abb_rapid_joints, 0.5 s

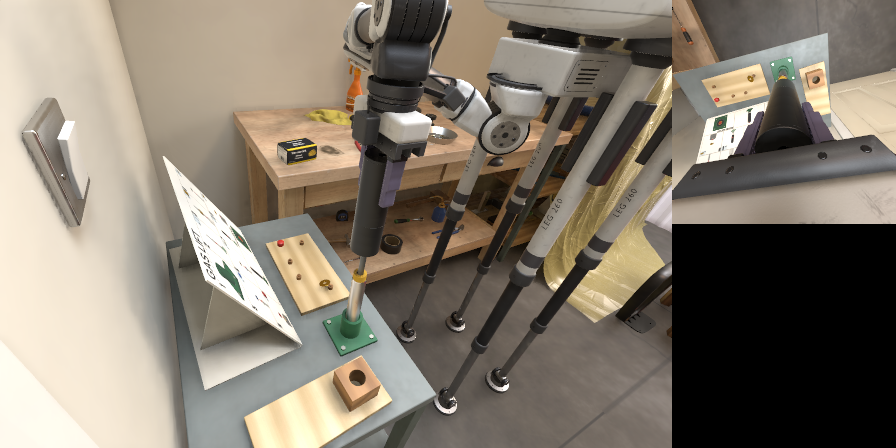R joints 29 112 -75 101 -66 99 -111, 655 209 363, 0 0 -100, -15 99 0, 50. Torso joints 631. Camera 860 576 593, -30 -75 -59, -95 31 9
MoveAbsJ [28.6,111.7,-75.0,101.2,-65.5,99.4,-110.9], vmax, fine, tool0;
g_MoveTo 49.8;
Set_torso [631.0];

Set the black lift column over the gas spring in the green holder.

MoveAbsJ [29.8,105.7,-81.6,108.3,-72.3,92.9,-108.2], vmax, fine, tool0;
g_MoveTo 39.8;
